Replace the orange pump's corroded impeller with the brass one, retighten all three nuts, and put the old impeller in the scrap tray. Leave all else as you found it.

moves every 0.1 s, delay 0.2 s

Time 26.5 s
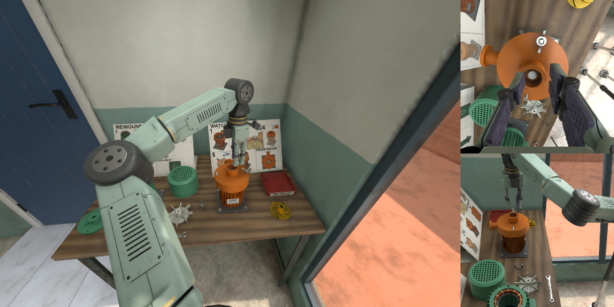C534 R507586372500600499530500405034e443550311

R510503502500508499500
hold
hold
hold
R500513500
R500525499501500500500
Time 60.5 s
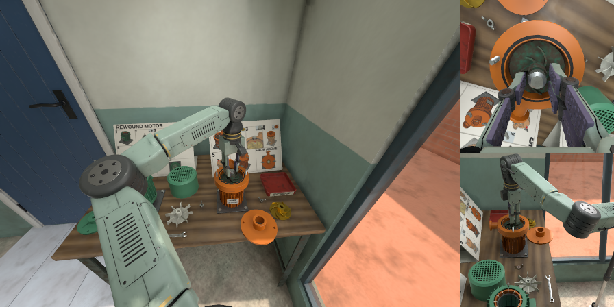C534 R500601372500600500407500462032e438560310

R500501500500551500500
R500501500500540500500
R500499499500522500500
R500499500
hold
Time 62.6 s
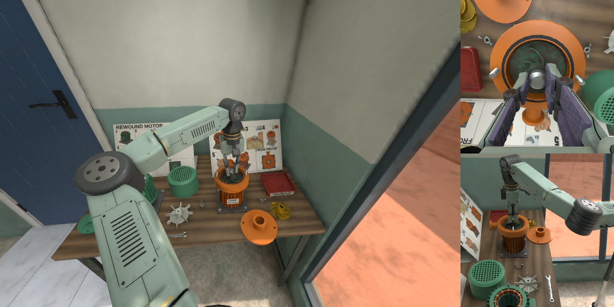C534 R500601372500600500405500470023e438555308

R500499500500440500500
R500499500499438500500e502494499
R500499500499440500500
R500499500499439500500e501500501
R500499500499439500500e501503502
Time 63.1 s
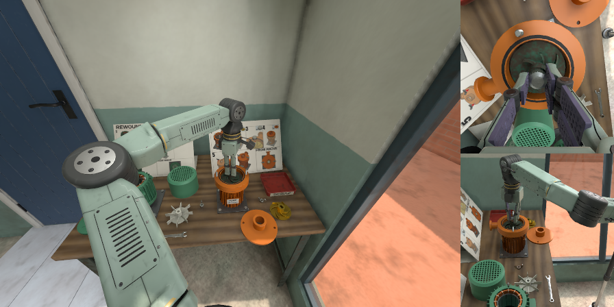C534 R500601372500600500485500401022e439549306

R501499500499438500500e501500501
R501499500500438500500e501502502
R501499501500439500500
R501499501500440499500e500502501
R501499501500439499500e499501500
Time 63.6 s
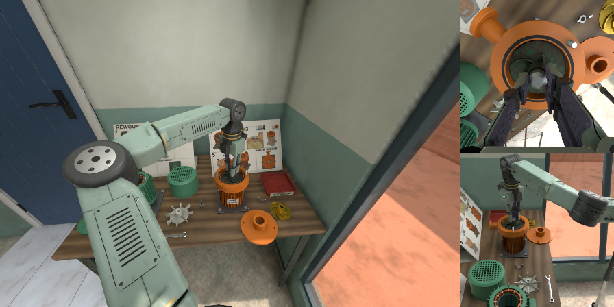C534 R500601372500600500583500444022e439549306

R501499501500439500500e499503501
R501499501501437500500e499501500
R500499501501439500500
R500499501501439500500e500499499
R500499501501438500500
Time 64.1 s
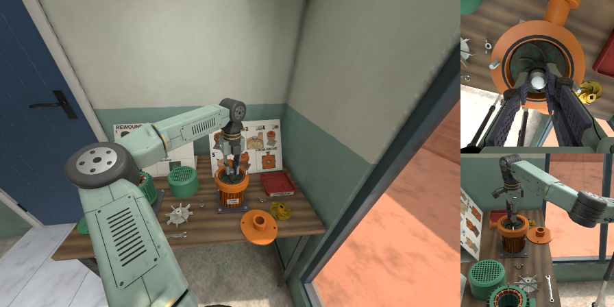C534 R500601372500600500587500549022e439549306

R500499502501438500500e499504501
R500499502501439500500
R500499502501444500500e501494498
R500499501501454500500
R499499501501469500500
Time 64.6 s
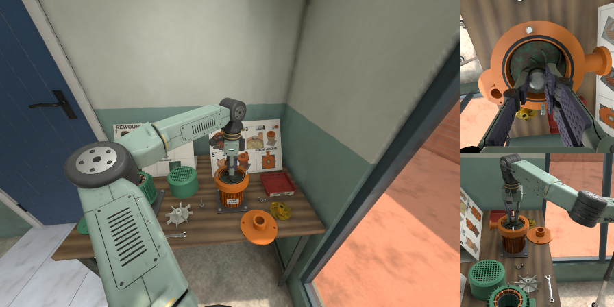C534 R500600372500600499494501600022e439548306

R499499501501486500500
hold
hold
R499499501501500500515
R499499501501500500507
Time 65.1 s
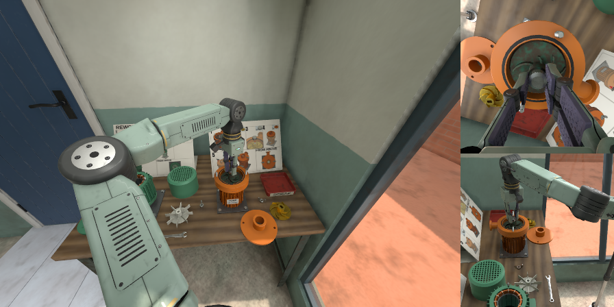C534 R500601372500600500449501586022e440545305

hold
hold
R501501500500503500503
R501501500500515500500
R500500500500529500500
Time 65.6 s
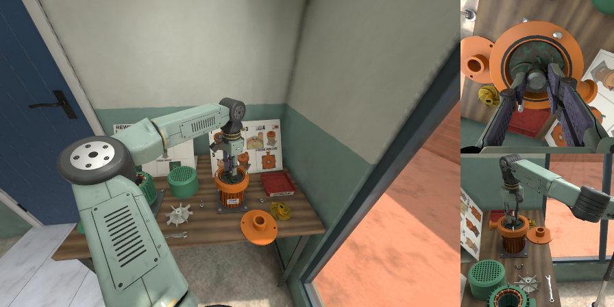C534 R500600372500600500449500586030e440545305

R500500500500545500500
R500500500500556500500
R500500500500560500500
R500500500500562500500e498518506
R500501500500561500500
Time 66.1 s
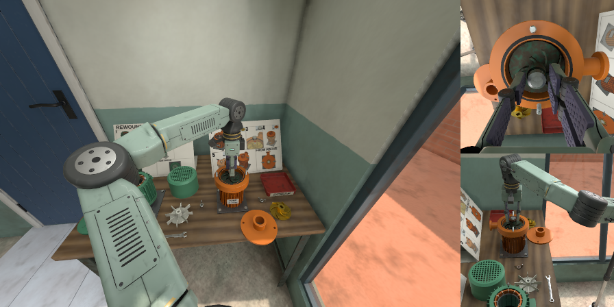C534 R500600372501600500507500600032e439550306

R500501500500562500500
R500500500501560500500
R500500499500560500500
R500500500500561501500e501499501
R500500500500562500500
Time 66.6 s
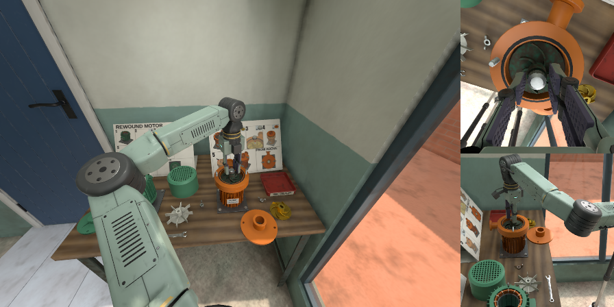C534 R500600372501600500593499536032e438557309

R500499500500562500500e500498499
R500501500500562500500e501495499
R500500500500561500500
R500500500500561500500e499505501
R500500500500561500500e500498499
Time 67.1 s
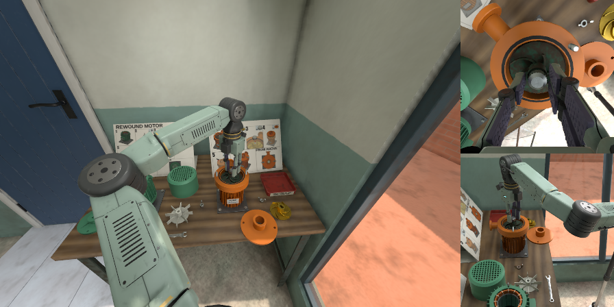C534 R500600372500600500573500432032e438557309

R500500500500561500500
R500500500500562500500e500500500
R500501500500561500500e500497499
R500500500500561500500
R500499500500562500500e500503501
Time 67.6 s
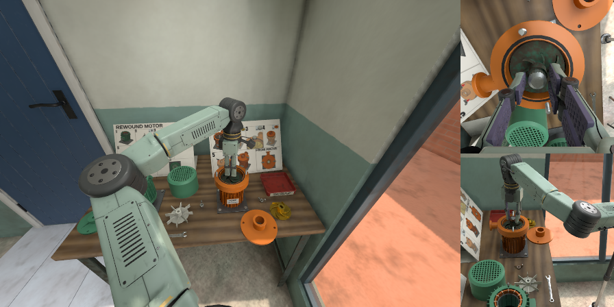C534 R500600372500600500470500405032e438558309

R500500500500561500500e501497500
R500500500500561500500
R500500500500561500500
R500501500500560500500
R500500500500551500500
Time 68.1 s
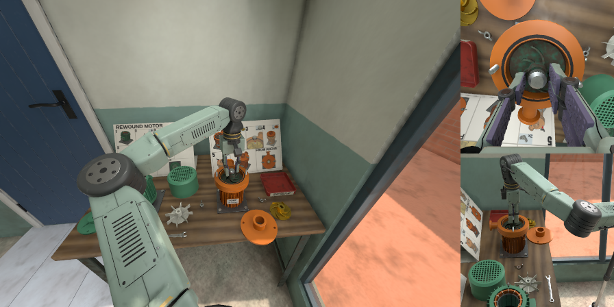C534 R500600372500600500401500484032e438558309

R500500500500539501500
R501499500500522500500
R500500500500508500500
hold
hold
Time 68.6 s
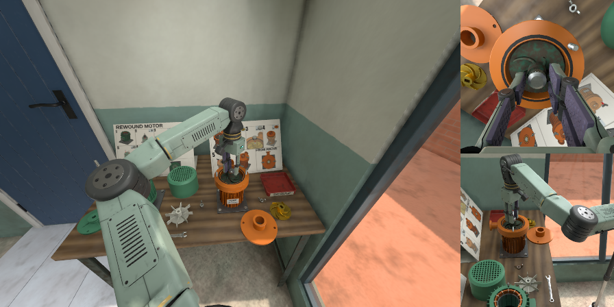C534 R500600372500600500420500560032e438563311

R500500500500500500495
hold
hold
hold
R500500500500497500473
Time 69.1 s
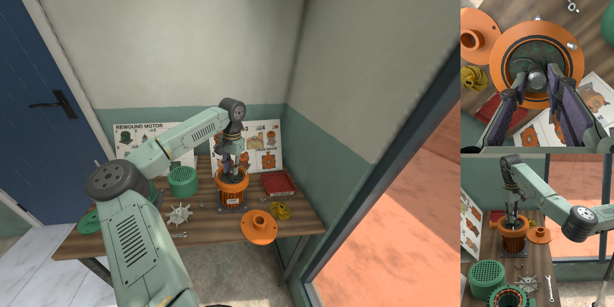C534 R500600372500600500421500561027e438563311

R500500500500485500500
R500500500500471500500
R500500500500455500500
R500500500500445500500
R500500500500440500500
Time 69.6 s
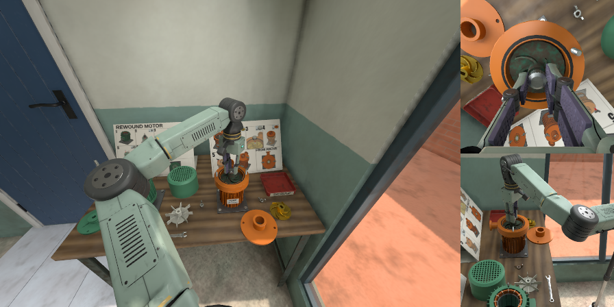C534 R500600372500600500410500543023e438562310

R500500500500438500500
R500500500500439500500e502483495
R500500500500438500500
R500500500500439500500
R500500500500439500500
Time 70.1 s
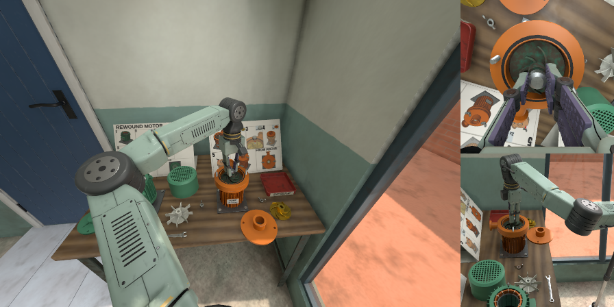C534 R500600372500600500419500441023e438555308

R500500500500439500500
R500500500500439500500e500498499
R500500500500439500500
R501500500501438500500e499503501
R501500500501438500500
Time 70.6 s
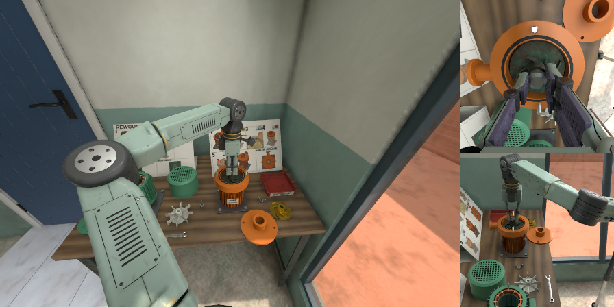C534 R500600372500600500516500401022e439548306

R501500501500438500500e501497499
R500500501500439500500e500501500
R500500501501438500500
R500500501501438500500e499503501
R500500501500438500500
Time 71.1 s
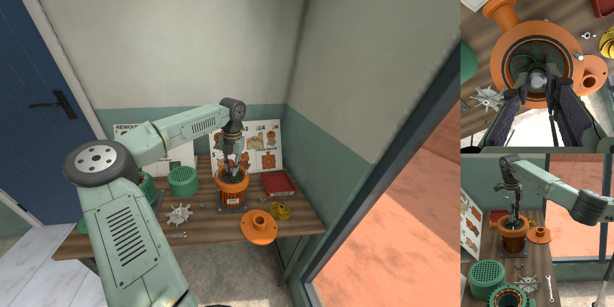C534 R500600372500600500596500471022e439548306

R500500501500438500500e500503502
R500500501500439501500e500502501
R500500501500439501500e501500501
R500500501500440501500e501499500
R500500501500439501500
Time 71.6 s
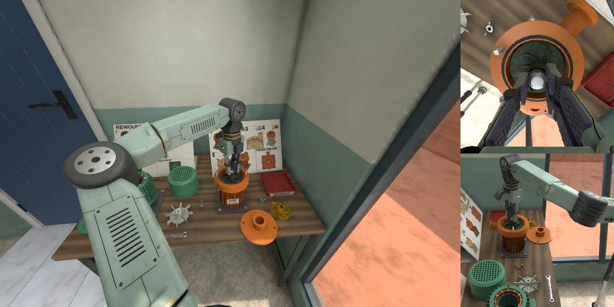C534 R500600372500600500567500575022e439549306

R500500501500440500500
R500500501500449500500
R500500501500460500500e504489497
R500500501500477500500
hold
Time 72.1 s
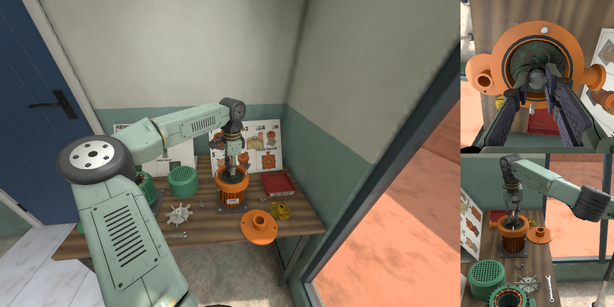C534 R500600372500600500469500595022e440544304

hold
R500500501500500500500
hold
R500500501500500500515
R500500501500501500508
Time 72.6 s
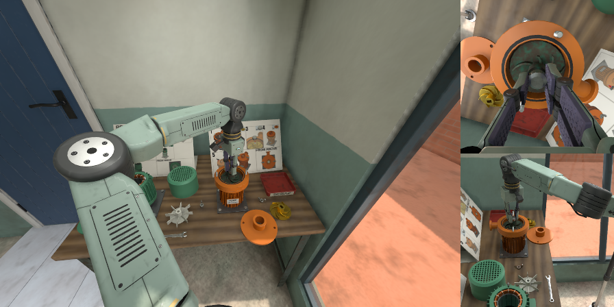C534 R500600372500600500450500586022e440542304

hold
hold
R500499499500502500500
R500500499500514500500
R500500500500529500500
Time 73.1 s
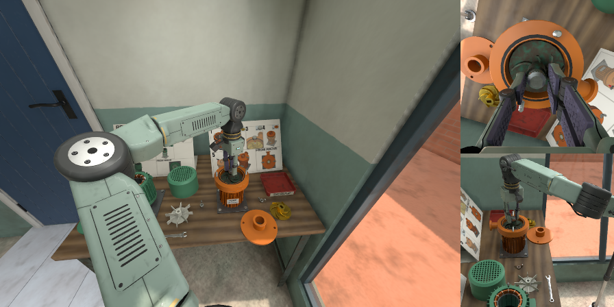C534 R500600372500600500450500587031e440542304

R500500500500545500500
R500500500500556500505
R500500500500561501500e496519507
R500501500500562501500
R500501500500562500497
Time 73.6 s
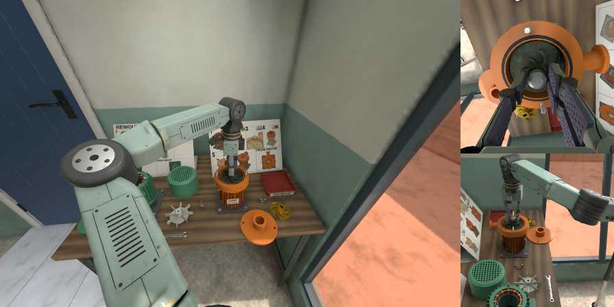C534 R500600372500600500519500598033e439547305

R500500500500561500500
R500500500500561500500
R500500501500561500500
R500500500500562500500
R500500500500561500500e500500500
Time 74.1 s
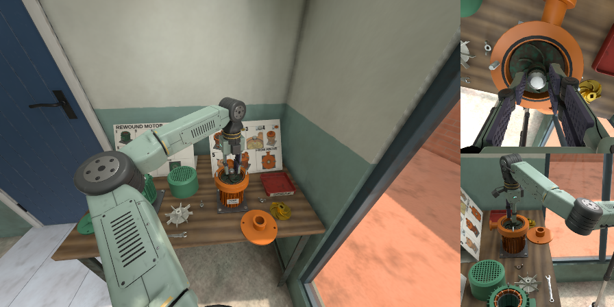C534 R500600372500600500597500526032e438556308

R500501500500560500500
R500500500500560500500e500501500
R500500500500561500500e501498500
R500499500500562500500
R500500500500561500500e500500500
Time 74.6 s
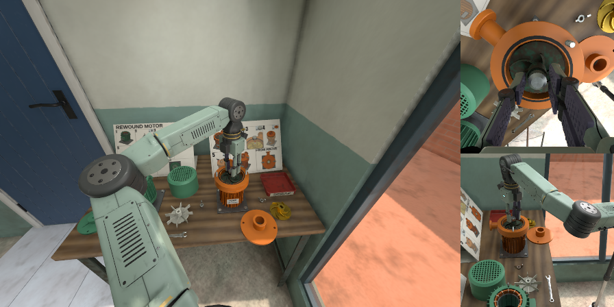C534 R500600372500600500565500424032e438558309

R500501500500562500500e500495498
R500500500500561500500
R500500500500561500500e500503501
R500500500500561500500e500498499
R500500500500561500500
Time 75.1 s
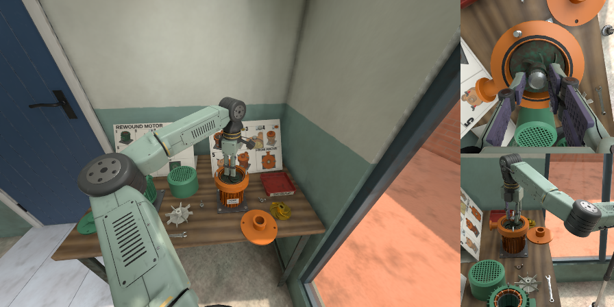C534 R500600372500600500460500408032e438557309

R500500500500560500500e500505502
R500500500500562500500e500499500
R500500500500561500500e500497499
R500500500500560500500
R500500500500551500500
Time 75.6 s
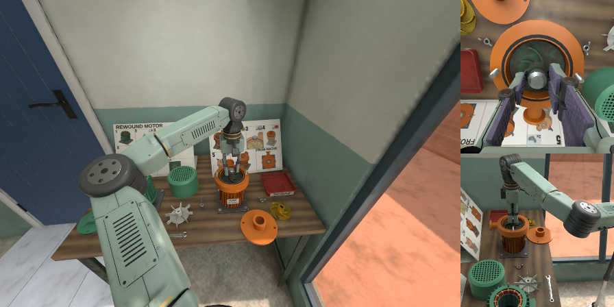C534 R500600372500600500400500495032e438558309

R500500500500539500500
R500500500500522500500
hold
hold
hold
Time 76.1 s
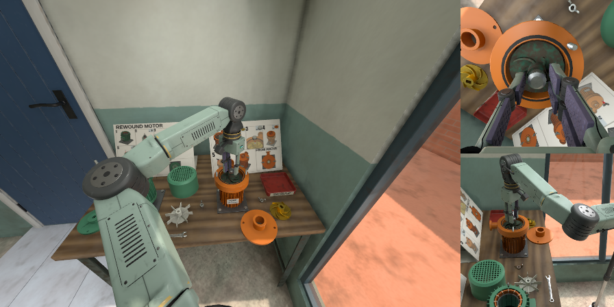C534 R500600372500600500421500561032e438561310

R500500500500500500495
hold
hold
hold
R500500500500492500473
R500500500500478500500
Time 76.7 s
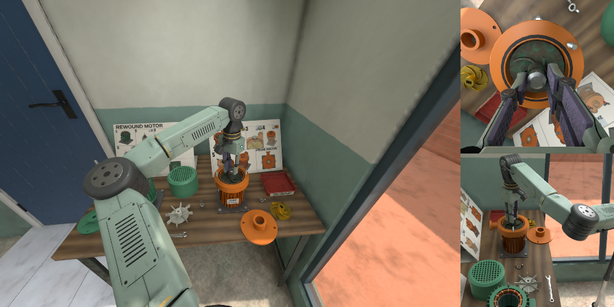C534 R500600372500600500421500561027e438561310

R500499500500462500500
R499499500500448500500
R499499500500441501500
R500499500500439501500
R500499500500439501500
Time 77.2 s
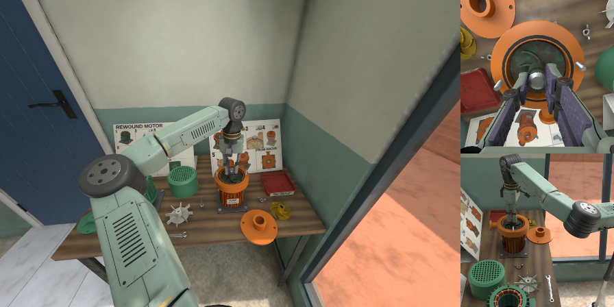C534 R500600372501600500400501505023e438558309

R500499500500439500500
R499499500500438500500
R500499500500439501500
R500499500500439501500e502491497
R500499500499438500500e501495498
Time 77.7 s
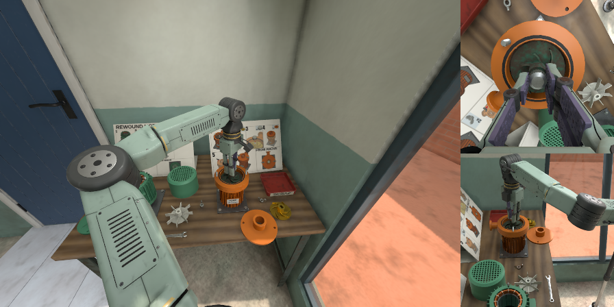C534 R500600372501600500443500418022e438551307

R500499500499438500500e502495499
R500499500500439500500e501500501
R500499500500438500500e500501501
R501499500500438500500e500504502
R501499500500438500500
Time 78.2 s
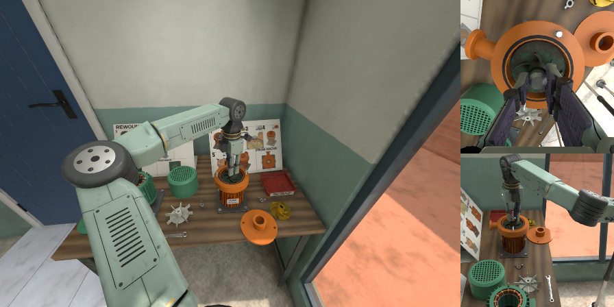C534 R500600372500600500548500413022e439548306

R501499500500438499500e500499500
R500499500500439499500e500499500
R501499501500439500500e499504501
R501499501500438500500e500502501
R501499501501439499500
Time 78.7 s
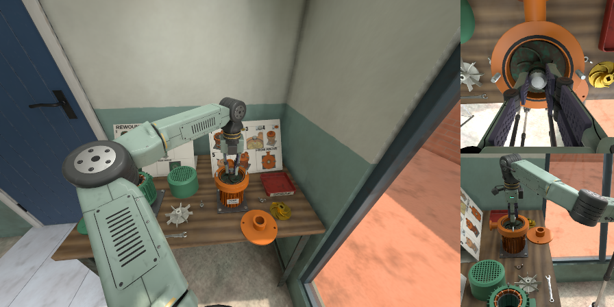C534 R500600372500600500598500517022e439548306

R500499501501439500500e499500499
R500499501501439500500
R500499501501438499500e499502500
R500499501501438500500e500500500
R500499501501445500500
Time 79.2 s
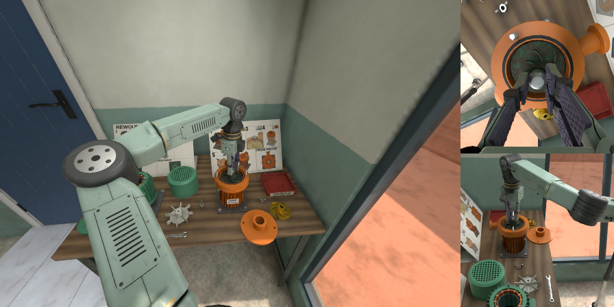C534 R500600372500600500527500596022e439548306

R500499501501453500500
R500499501501469500500
R500499501501486500500
hold
hold
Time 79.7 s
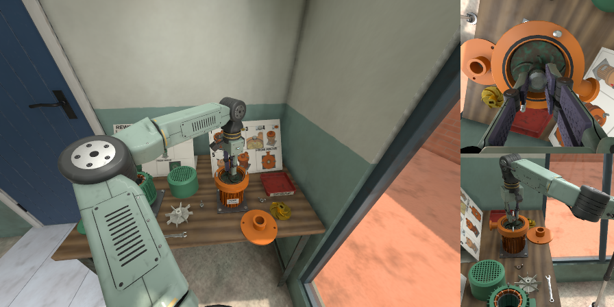C534 R500600372500600499450501587022e440545305

R499499501501500500515
R499499501501500500507
hold
R500500500
R500500500500503500503
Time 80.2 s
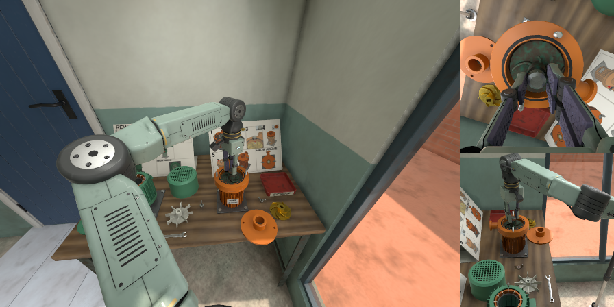C534 R500600372500600500449500586030e440544305

R500500500500513500500
R501500500500525500500
R501500499500539500500
R500501500500547500500e497516506
R500501500500551500500
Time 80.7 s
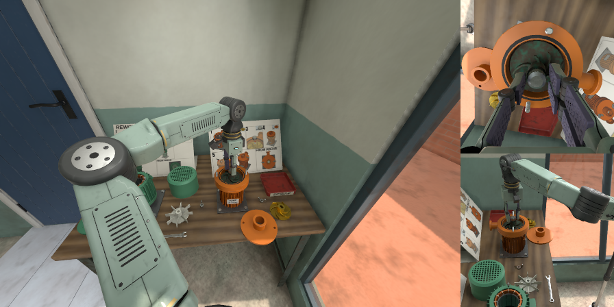C534 R500600372500600500472500596032e440546305

R500501500500551500500
R500500500500552500500
R500500500500553501500
R500500500500552500500
R500500500500553500500
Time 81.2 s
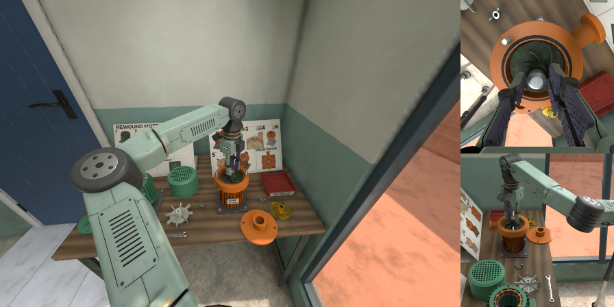C534 R500600372500600500561500579032e438553308

R500500500500553500500
R500500500500551500500e500500500
R500500500500544500500
R500500500500533500500
R500500500500519500500
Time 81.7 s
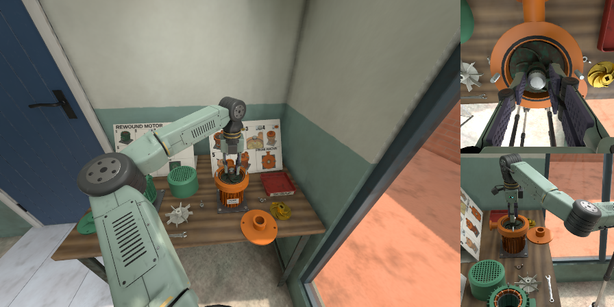C534 R500600372500600500600500497032e438557309

hold
hold
hold
R500500500500500500495
hold
hold
